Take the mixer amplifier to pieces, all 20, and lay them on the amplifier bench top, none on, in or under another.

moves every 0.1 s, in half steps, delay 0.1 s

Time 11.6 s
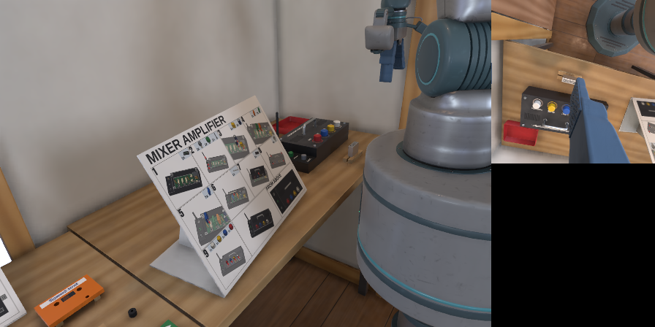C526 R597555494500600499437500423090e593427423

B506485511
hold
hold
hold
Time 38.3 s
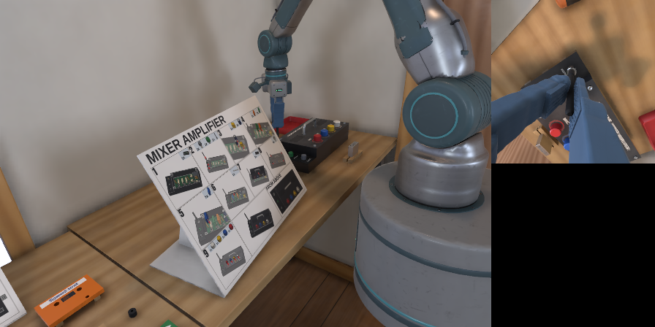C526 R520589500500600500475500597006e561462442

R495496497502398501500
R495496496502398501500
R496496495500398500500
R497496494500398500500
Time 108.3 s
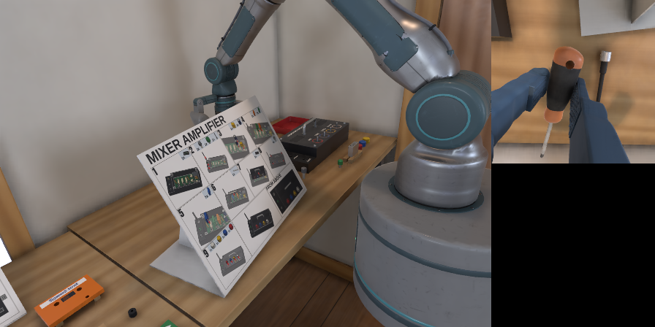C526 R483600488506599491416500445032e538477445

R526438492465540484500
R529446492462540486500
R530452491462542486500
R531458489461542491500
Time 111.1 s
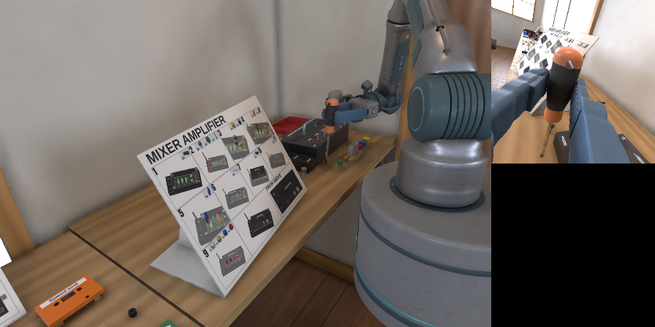C526 R553577482413498451451500587032e605490481

R500520496
R502514496
R501510498
R499510497
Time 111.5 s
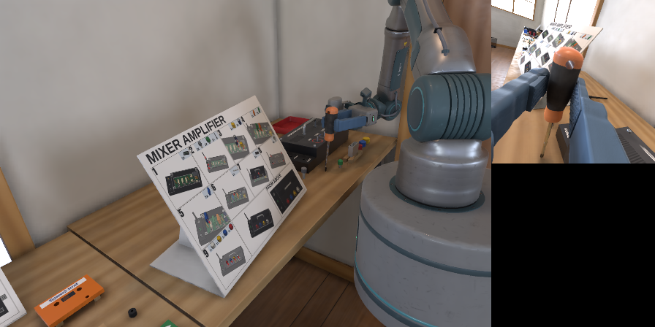C526 R553581482413499451451500587032e605493482

R499514497
hold
R497514496
hold
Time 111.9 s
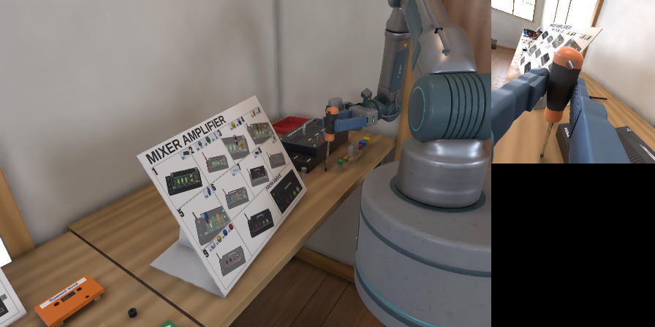C526 R553581482413498451451500587032e605494483

hold
R498516496511500481500
R498518496520500465500
R498518496527500459500
R501518498528500458500
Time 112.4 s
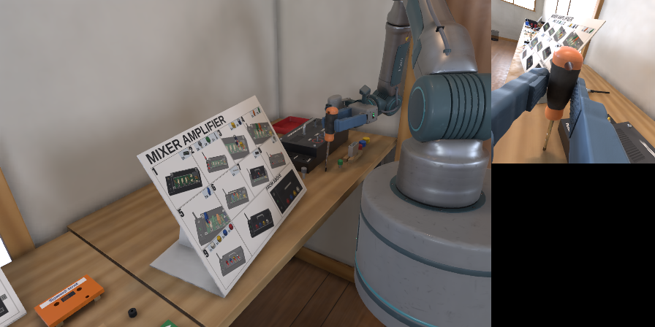C526 R553582482414514451451501587032e603484476

R500518500528500458500
R499516502528500458500
R502516501528500458500
R502516501529502459500
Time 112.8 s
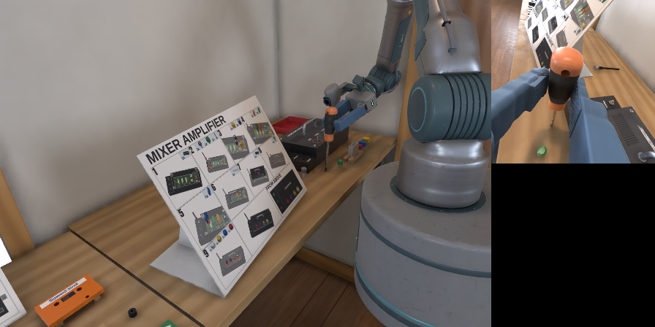C526 R553583482423546455450502587032e598470462

R502516501529502459500
R502514501527500458500
R502514501527500458500
R502514501528500458500
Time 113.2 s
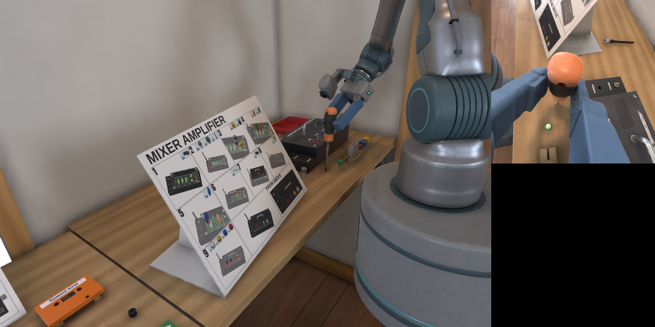C526 R554584483441573465451501587031e591459447

R503514499528500458500
R504514500528500458500
R503514499526500457500
R503514499525500459500
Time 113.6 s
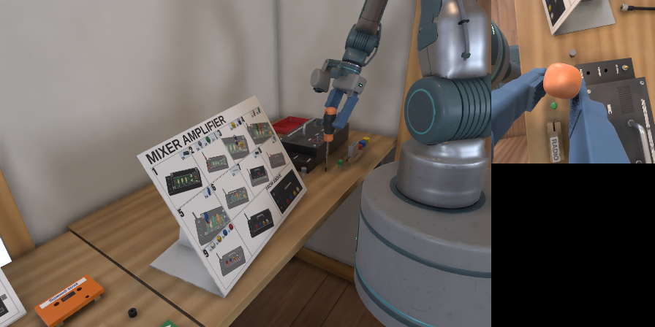C526 R555584483466592480451501587031e586453434

R503514499527500460500
R503514499526498462500
R502514501519498474500
R500512500
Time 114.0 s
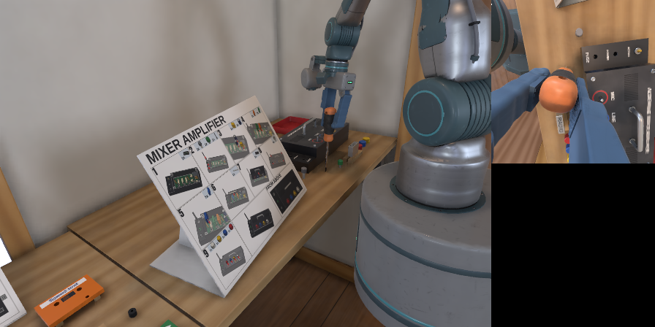C526 R555584483492599494451501587031e582451426

R502496501507500495500
R502482501509500496500
R502480497506500497500
hold
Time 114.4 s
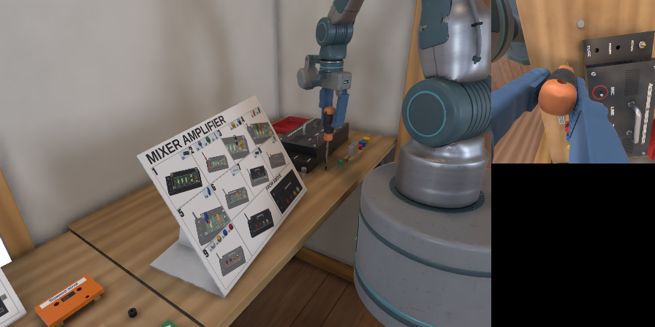C526 R555582484496600499451499587031e583450422

R501496498
hold
hold
hold
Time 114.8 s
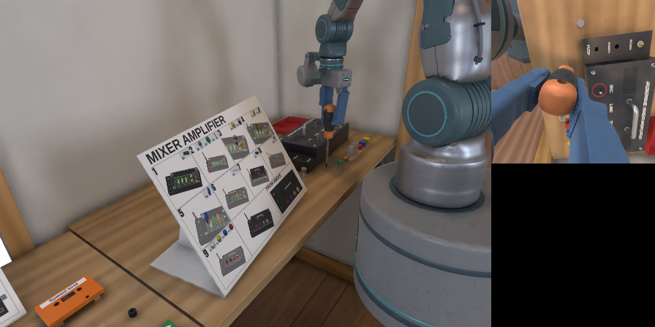C526 R556582484497600499451500587031e583450422

R500498496
R498498495
hold
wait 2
R500482500500502500500
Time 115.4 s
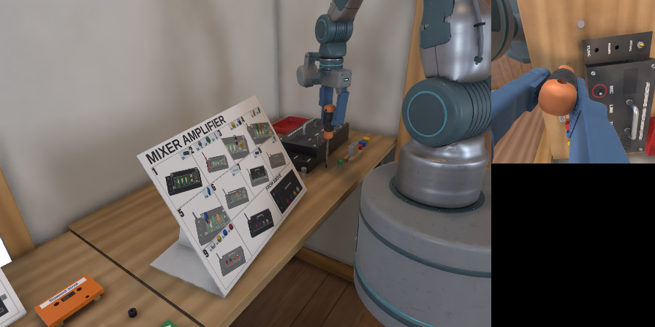C526 R555582483497600499451500587031e583450422

R499462502500506500500
R492440509501518498500
R485428519501534498500
R477430529500550496500
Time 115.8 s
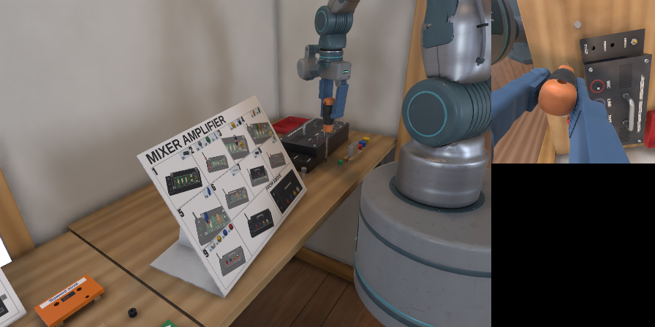C526 R554573485497600499459499591031e585449417

R475444537500558496500
R478468535501552496500
R483490528500540498500
R491504513502522500500
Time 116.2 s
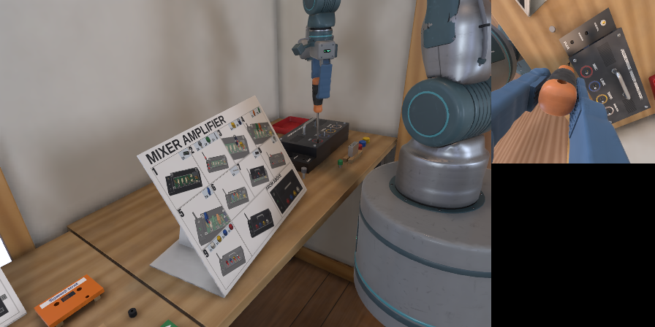C526 R549563493500600500497500600031e582449420

R498510502
hold
hold
R500498498
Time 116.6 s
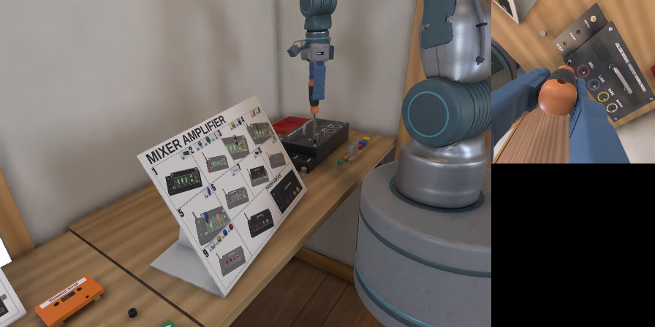C526 R549565494500600500503500600031e582450420

hold
hold
hold
R502508498
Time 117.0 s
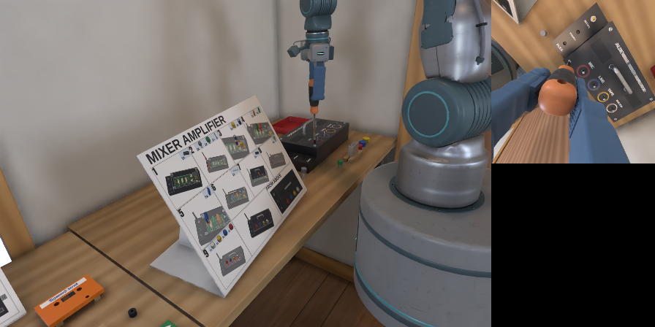C526 R549565494500600500503500600031e582450421

R502516500500492500500
R498514500500450500500
R494506498500406500500
R491506495500384500500
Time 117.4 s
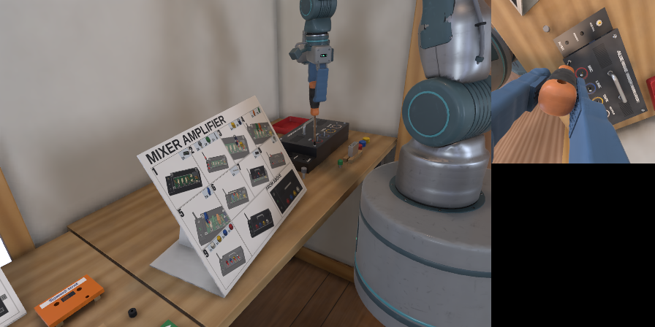C526 R548567494499600500468500595031e581450422

R491506495501378498500
R494506491502378501500
R496506490501378501500
R497504488501378502500
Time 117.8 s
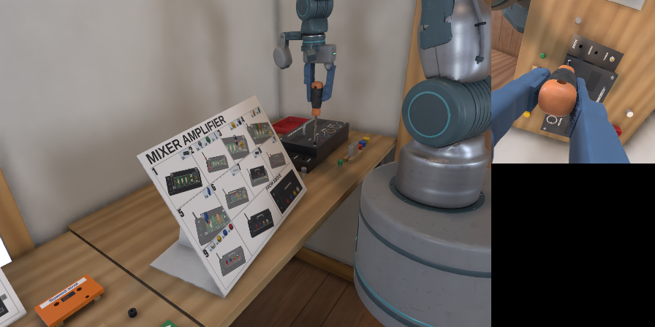C526 R546567493500600500406500534031e581450422

R498504488500378500500
R498504486500380500500
R501504486500380500500
R504504487500378500500
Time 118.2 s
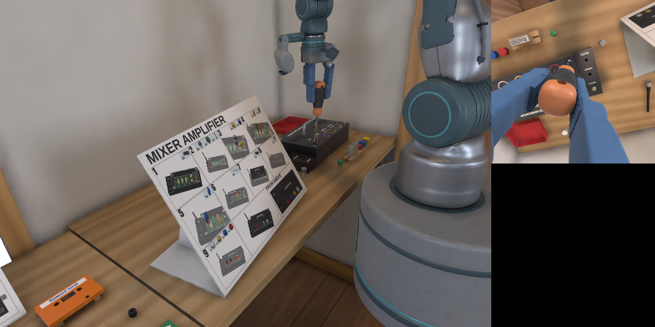C526 R546567491500600500415500448031e581450420

R506504487500378500500
R508504489500378500500
R510504489500380500500
R512504492498380501500
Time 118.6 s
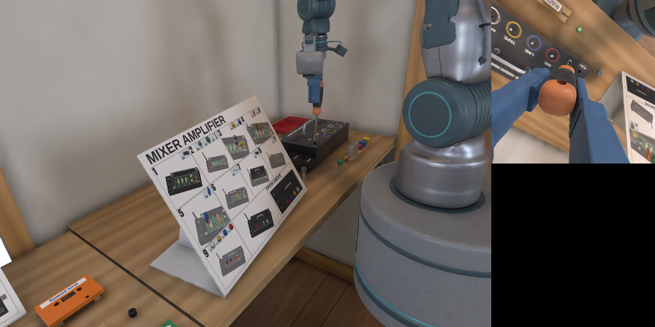C526 R547567489500600501488501401031e582449418

R513504494498378500500
R512504497498378500500
R513502500501380498500
R511502502501380498500
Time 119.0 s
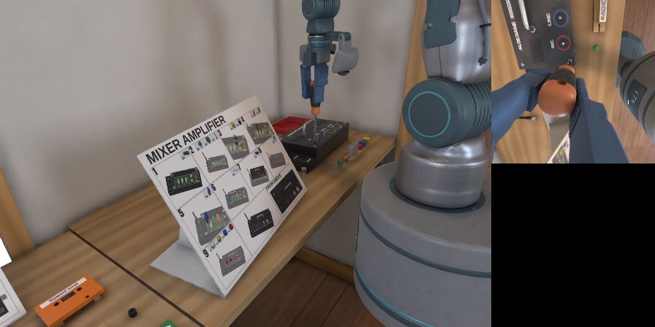C526 R549567489499600500570501429031e583449418

R510502504500378500500
R508504505499378498500
R506502504501388497500
R504492502502430500500
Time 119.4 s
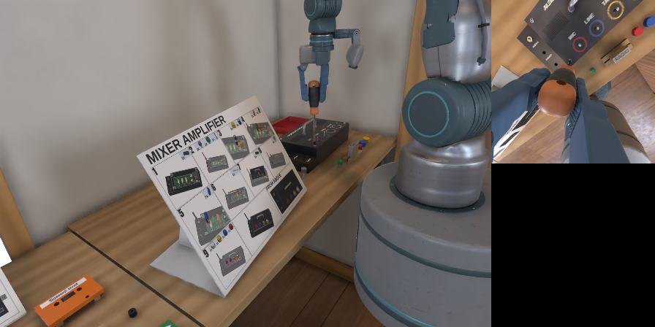C526 R551567491500600500600500508031e583449419

R504482498500482500500
R501482494500544500500
R498490489500594500500
R495498488500616500500
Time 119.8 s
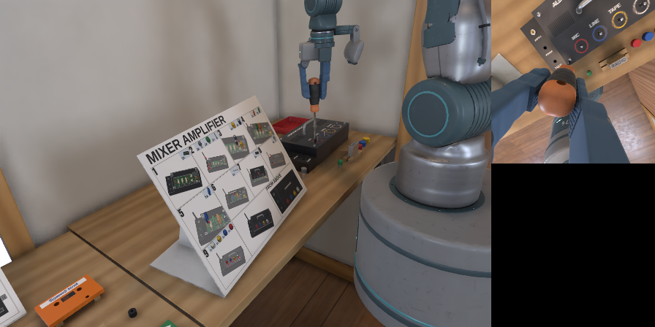C526 R551565490500600500599500484031e584449417

R492498489500618500500
R489498489500618500500
R489498491498620501500
R488498495499620501500
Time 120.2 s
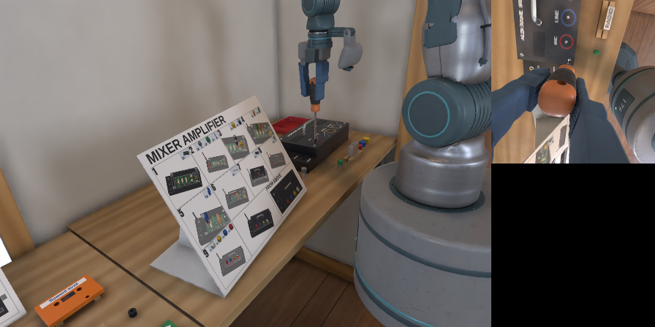C526 R549565488500600500550500413031e583449416

R489496499499620502500
R489496501500620500500
R490496503500620500500
R493498505500620500500
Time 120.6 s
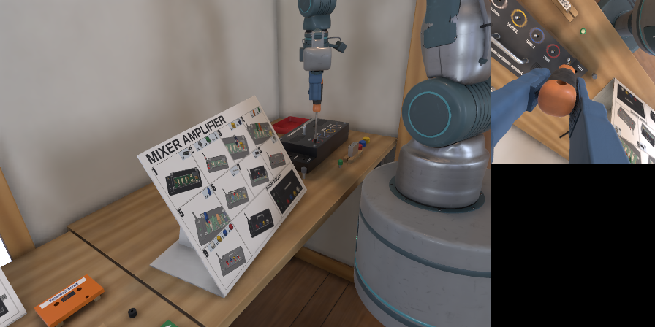C526 R546565489500600500463500407031e582449418

R495498509501620502500
R497498509501620502500
R500496508500620500500
R502498508500620500500
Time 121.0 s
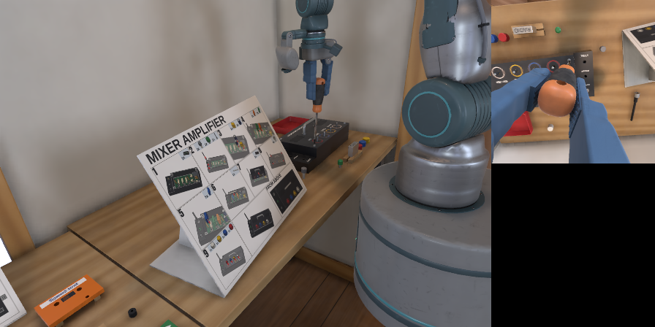C526 R545565491500600500404500471031e582450420

R504498507502620501500
R508498507502620500500
R509496505500620500500
R510496504500620500500
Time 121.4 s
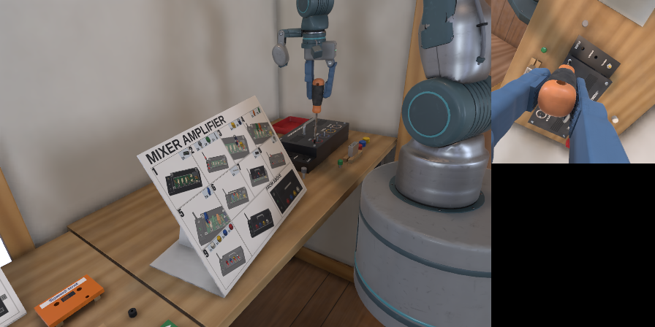C526 R547565493500600500418500557031e582450421

R511496502500620500500
R511498500500620500500
R511498497501612498500
R507498496501570498500
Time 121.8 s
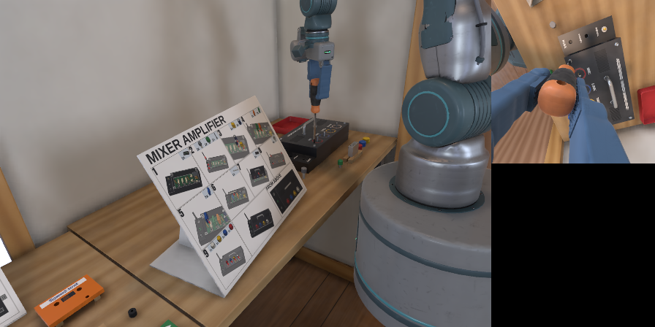C526 R549565494500600500491500600031e582450421

R502496496500526500500
R500496496500504500500
hold
R502500498
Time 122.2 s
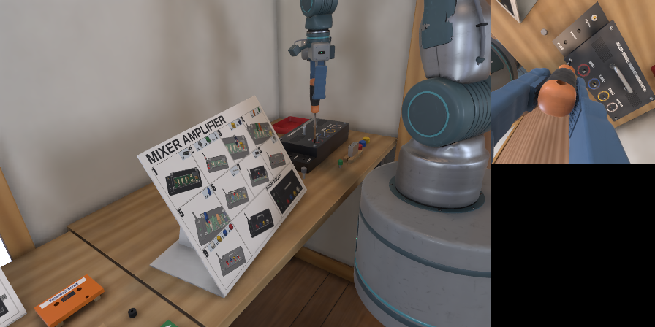C526 R549565494500600500502500600031e582450420

R502510498
R502518498500492500500
R498512498500452500500
R494506498500406500500
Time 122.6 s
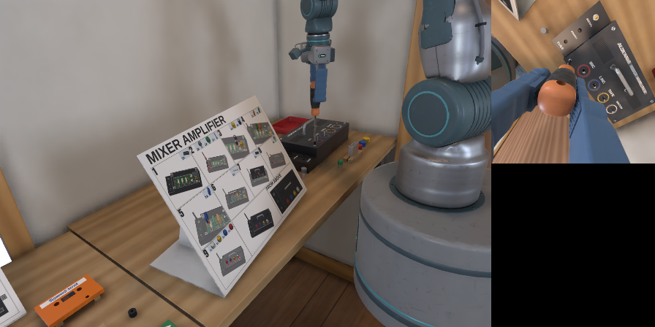C526 R549567494500600500488500599031e582450422

R490504497500384500500
R491504497500378500500
R491504495500378500500
R491504492500378500500
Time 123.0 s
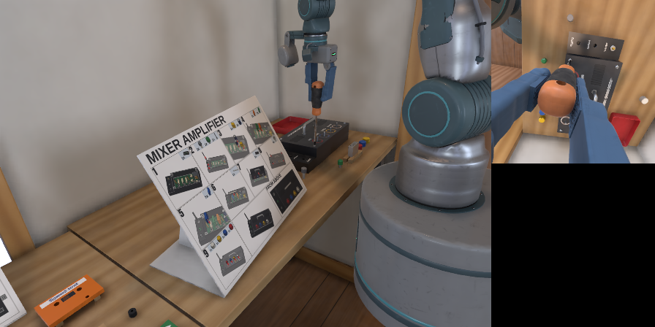C526 R547567494500600500416500554031e581450422

R494504490500378500500
R495504487500378500500
R498504486500380500500
R500504486500380500500
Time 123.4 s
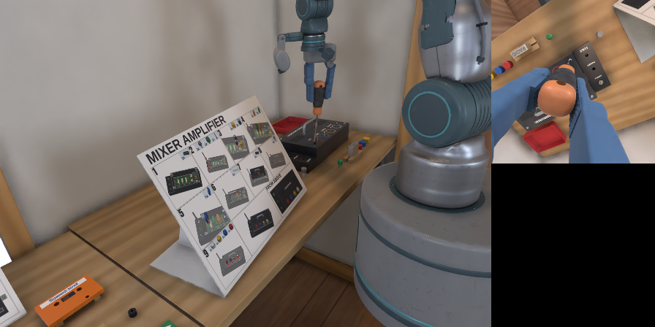C526 R546567492500600501405500468031e581450421

R503504486498378499500
R506504487498378499500
R508504489499378499500
R510506489500378500500
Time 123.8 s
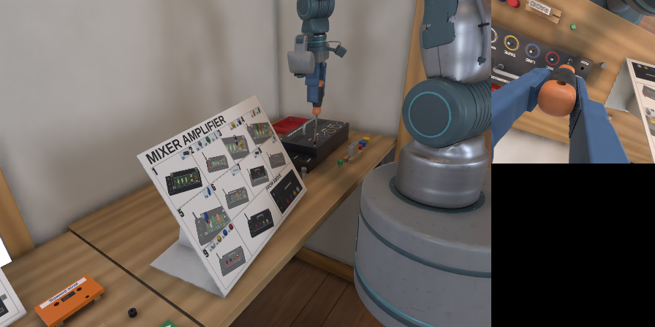C526 R546567490500600500466500406031e582449419

R511506490499378498500
R511506493500380498500
R512506497500380498500
R513506500501378498500
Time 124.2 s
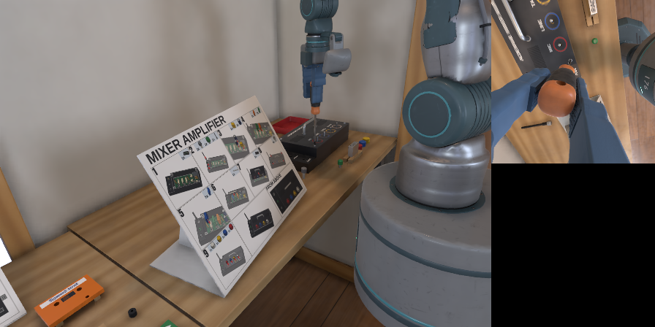C526 R548567489499600500552501415031e583449418

R512506500501378498500
R510506501501378499500
R509504504502378499500
R508502506500388500500
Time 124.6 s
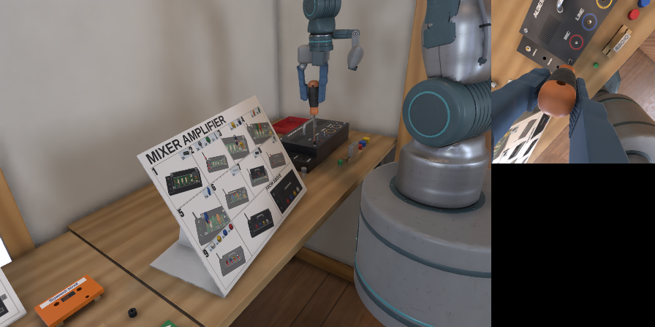C526 R550567490500600500599500488031e583449418

R504494502500430500500
R502484498500482498500
R499484492502544498500
R496490489502594500500
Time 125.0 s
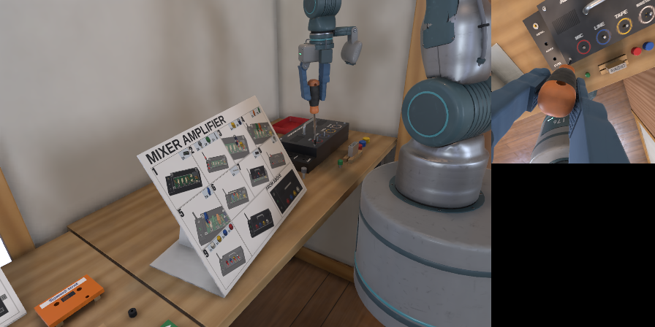C526 R551565490500600500600500505031e584449417

R494496490500616502500
R492498491498618502500
R491498493498618501500
R489498495500620500500
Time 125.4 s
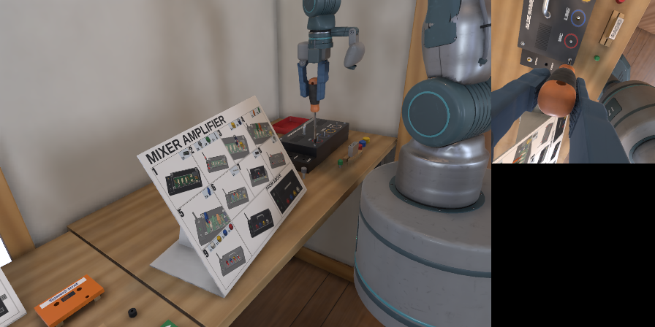C526 R549565489500600500568500427031e583449417

R489496498500620500500
R489496498499620502500
R491498501499620502500
R492498503500620500500
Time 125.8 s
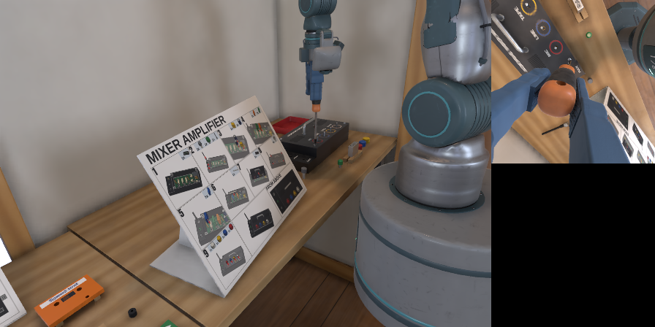C526 R547565489500600500485500401031e583449418

R493496507500620500500
R495496509500620500500
R500498507501620502500
R502498507501620501500
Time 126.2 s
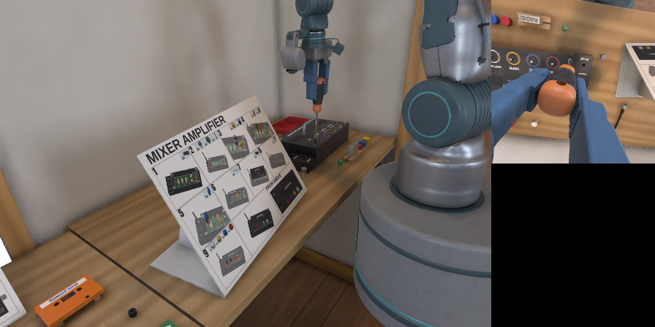C526 R546565491500600500413500450031e582449419

R503496506500620500500
R504496507500620500500
R508496507500620500500
R511496504502620500500
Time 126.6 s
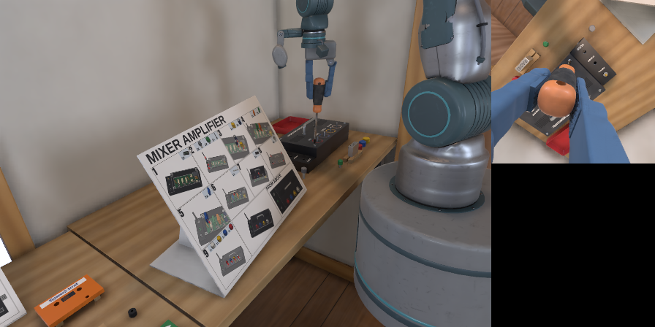C526 R546565493500600500407500537031e582450421

R512498502502620499500
R512498499500620500500
R511498497500620500500
R509496496500612500500
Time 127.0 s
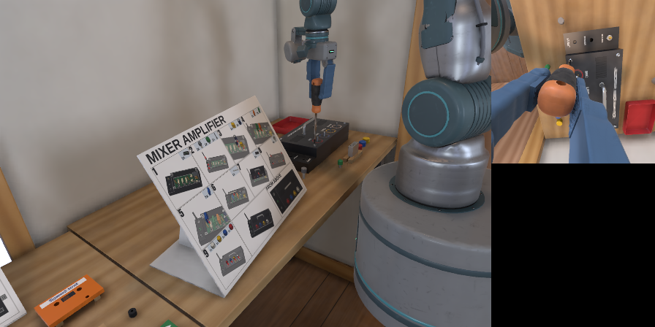C526 R549565494500600500471500596031e582450420

R506496495501570498500
R502496496500526498500
hold
hold
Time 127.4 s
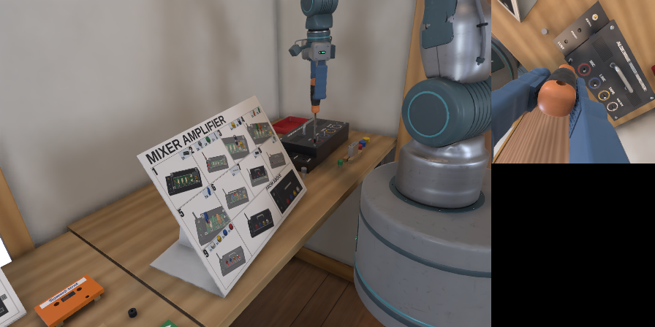C526 R549565494500600500502500600031e582450420

R502510498
R504520498500492502500
R500514500500452502500
R500500498500500500500
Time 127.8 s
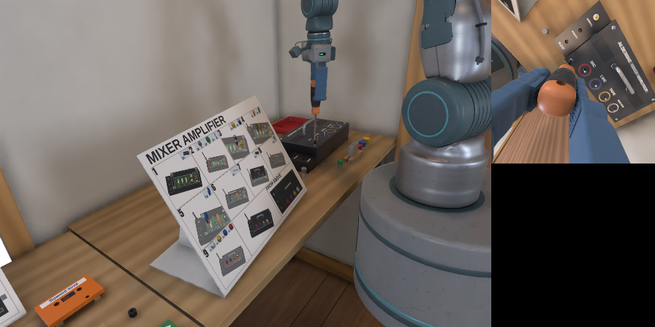C526 R550566494500600500502500600031e582450421

R500498496
hold
hold
hold
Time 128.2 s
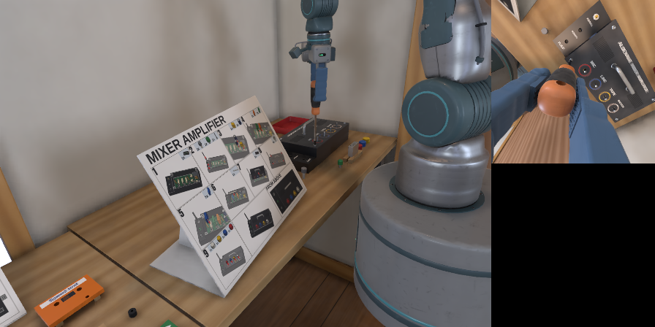C526 R550566494500600500502500600031e582450421

R500486498
R500478498
R500480498
hold
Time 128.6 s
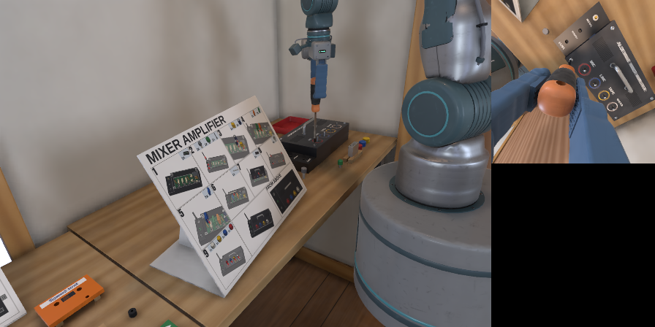C526 R550563494500600500502500600031e583449420

R500500500
R502506500
R502504498
hold
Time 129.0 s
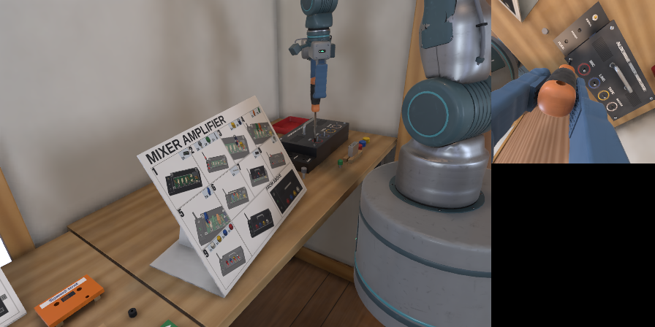C526 R550564494500600499502501600031e582450420

R500498496502500500500
hold
hold
R502500498500500502500
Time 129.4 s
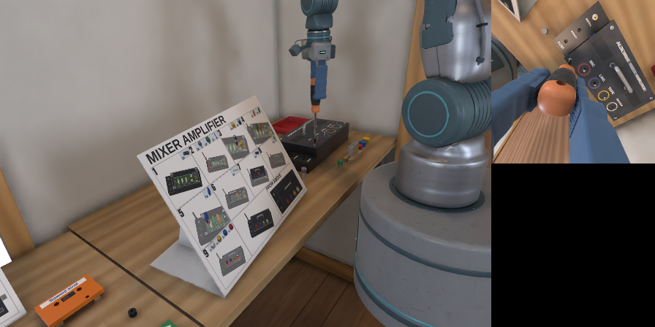C526 R550565494500600500502500600031e582450420

R502504498
R502510498
R502514498500492500500
R498508500500450500500
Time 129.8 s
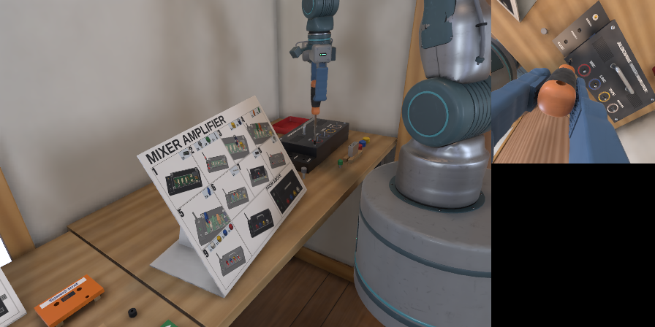C526 R550567494500600500499500600031e582450421

R494504500500406500500
R490502499502384500500
R489502496502378501500
R490504494500378500500
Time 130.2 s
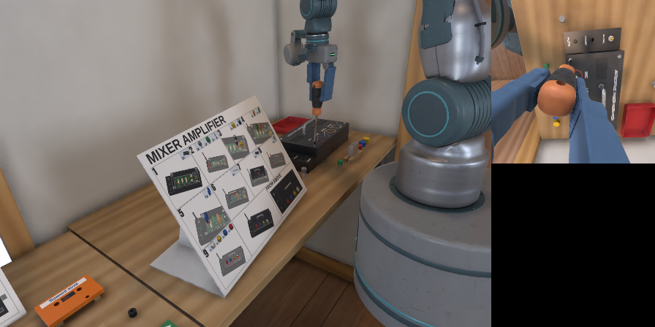C526 R548567494499600500429499571031e581450422

R490504493500378500500
R492504491500378500500
R494504487500378500500
R496504486500380500500
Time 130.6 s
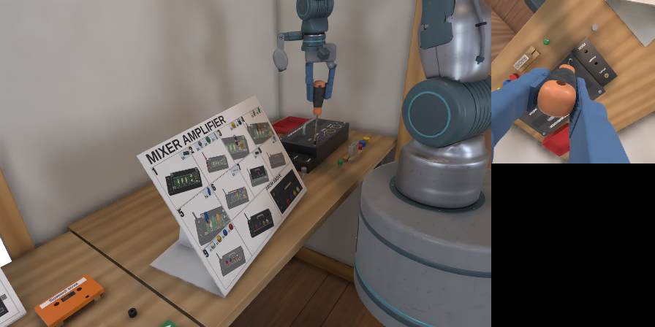C526 R546567493500600500401500488031e581450422

R500504486500380500500
R503504486500378500500
R504504486500378500500
R506504486500378500500
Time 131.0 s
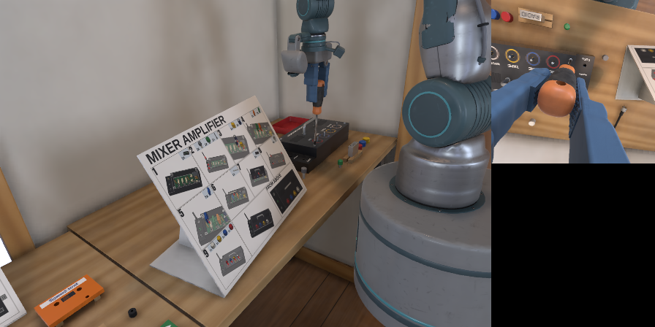C526 R546567491499600500447500415031e582450420

R507504489500378500500
R509504490499378498500
R511504493500380498500
R511504495500380500500
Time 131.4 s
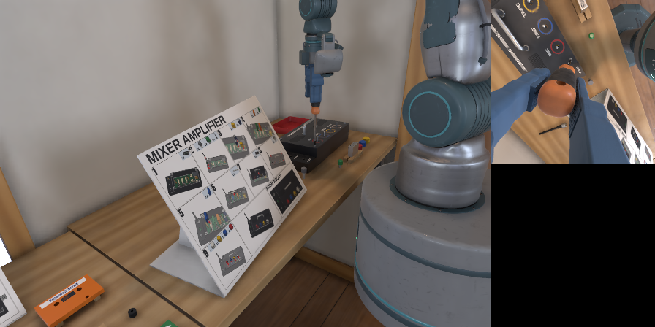C526 R548567489499600500533500406031e582449418

R512504496500378500500
R512504500501378498500
R510504501501378499500
R508504505502378499500
